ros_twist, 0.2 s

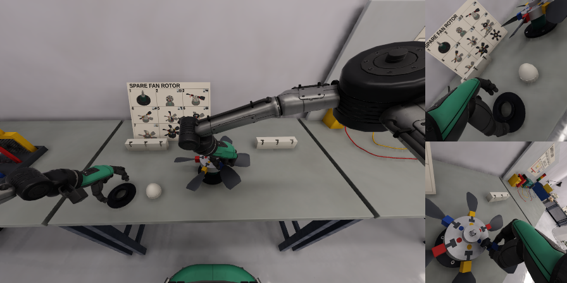R 433 -31 121, -5 -2 -100, 51 -86 -1, 2, tips 15 35 124, 16 59 125, 7 45 63, -10 43 56, -22 42 51. L 378 357 57, 0 -1 -100, -94 34 -1, 75, tips 15 -2 124, 24 -92 125, 6 -92 125, -10 -41 65, -22 -39 59. Base. Head 0 39. Camera 118 0 537, 73 0 -69, 0 -100 0

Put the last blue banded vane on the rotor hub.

right_twist: {linear: {x: 0.004, y: 0.000, z: -0.003}, angular: {x: 0.00, y: 0.00, z: 0.00}}
right_gripper: {position: 0.000}
right_thumb: {thumb_x: 0.000, thumb_y: 0.000, thumb_z: 0.000}
right_index: {index_x: 0.000, index_y: 0.000, index_z: 0.000}
right_middle: {middle_x: 0.000, middle_y: 0.000, middle_z: 0.000}
right_ring: {ring_x: 0.000, ring_y: 0.000, ring_z: 0.000}
right_little: {little_x: 0.000, little_y: 0.000, little_z: 0.000}
left_twist: {linear: {x: 0.000, y: 0.000, z: 0.000}, angular: {x: 0.00, y: 0.00, z: 0.00}}
left_gripper: {position: 0.075}
left_thumb: {thumb_x: 0.000, thumb_y: 0.000, thumb_z: 0.000}
left_index: {index_x: 0.000, index_y: 0.000, index_z: 0.000}
left_middle: {middle_x: 0.000, middle_y: 0.000, middle_z: 0.000}
left_ring: {ring_x: 0.000, ring_y: 0.000, ring_z: 0.000}
left_little: {little_x: 0.000, little_y: 0.000, little_z: 0.000}
cmd_vel: {linear: {x: 0.000, y: 0.000}, angular: {z: 0.00}}
head: {pan: 0.00, tilt: 0.00}
